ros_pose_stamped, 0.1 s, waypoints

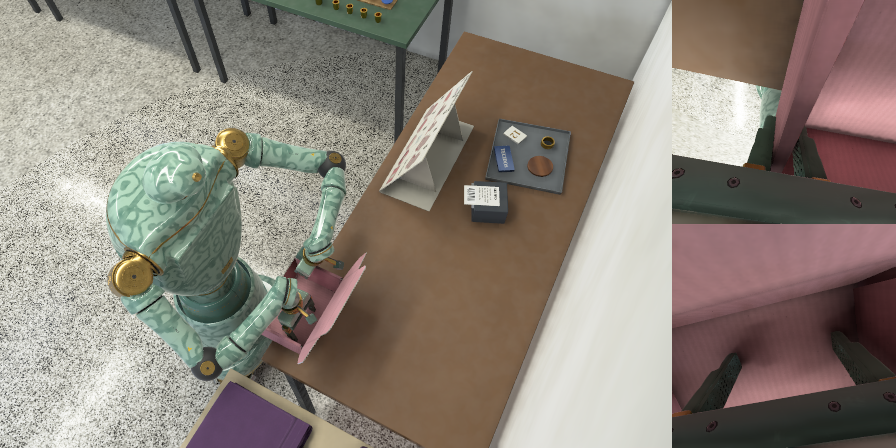R 456 -41 16, 15 0 -99, -1 -100 0, 100. L 375 115 40, -34 -3 -94, 0 -100 3, 19. Base. Camera 987 -524 1715, -31 42 -85, 87 48 -7
right_pose: {position: {x: 0.4561, y: -0.0409, z: 0.0160}, orientation: {x: -0.997, y: 0.003, z: -0.076, w: 0.000}}
right_gripper: {position: 0.1002}
left_pose: {position: {x: 0.3747, y: 0.1150, z: 0.0398}, orientation: {x: 0.985, y: -0.002, z: -0.174, w: 0.014}}
left_gripper: {position: 0.0193}
base: {forward: 0.0000, left: 0.0000, turn_left: 0.000}

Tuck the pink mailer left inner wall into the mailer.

right_pose: {position: {x: 0.4554, y: -0.0415, z: 0.0064}, orientation: {x: -0.998, y: 0.001, z: -0.067, w: 0.002}}
left_pose: {position: {x: 0.3749, y: 0.1186, z: 0.0194}, orientation: {x: 0.984, y: 0.000, z: -0.176, w: -0.002}}
left_gripper: {position: 0.0107}
base: {forward: 0.0000, left: -0.0004, turn_left: 0.000}
